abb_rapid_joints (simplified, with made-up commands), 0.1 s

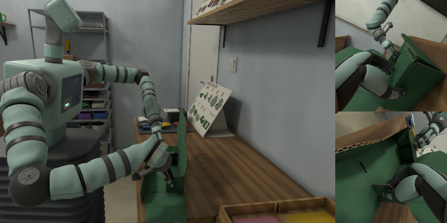R joints 32 53 -25 101 102 -71 -54, 507 -220 839, 42 3 -91, -6 100 0, 0, tips 13 33 104, 18 42 105, 5 43 104. L joints 81 51 -94 110 11 -10 55, 465 -14 875, 33 -35 -88, -6 92 -39, 43, tips 13 -11 105, 18 -67 105, 4 -67 105. Torso joints 230. Camera 490 -896 1276, 0 96 -27, 100 1 2
T_ROB_R: MoveAbsJ [31.7,52.9,-24.8,101.3,101.7,-71.2,-54.0], v10, fine, tool0;
T_ROB_R: g_MoveTo 0.0;
T_ROB_R: Set_thumb [13.5,32.6,104.0];
T_ROB_R: Set_index [17.9,41.8,104.9];
T_ROB_R: Set_middle [5.0,43.2,103.9];
T_ROB_L: MoveAbsJ [81.1,51.4,-94.1,110.0,11.2,-10.0,54.6], v10, fine, tool0;
T_ROB_L: g_MoveTo 43.2;
T_ROB_L: Set_thumb [12.5,-10.9,104.5];
T_ROB_L: Set_index [17.7,-66.7,105.3];
T_ROB_L: Set_middle [3.7,-66.8,105.1];
Set_torso [229.7];

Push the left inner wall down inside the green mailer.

T_ROB_R: MoveAbsJ [30.1,52.4,-24.0,101.9,100.1,-69.5,-55.8], v80, fine, tool0;
T_ROB_R: g_MoveTo 0.4;
T_ROB_R: Set_thumb [17.6,59.6,89.9];
T_ROB_R: Set_index [15.7,24.3,95.5];
T_ROB_R: Set_middle [4.4,35.1,99.3];
T_ROB_L: MoveAbsJ [81.2,51.3,-94.2,109.9,11.3,-9.9,54.5], v10, fine, tool0;
T_ROB_L: g_MoveTo 42.4;
T_ROB_L: Set_thumb [12.8,-12.2,104.8];
T_ROB_L: Set_index [17.4,-66.1,105.3];
T_ROB_L: Set_middle [3.8,-66.6,104.9];
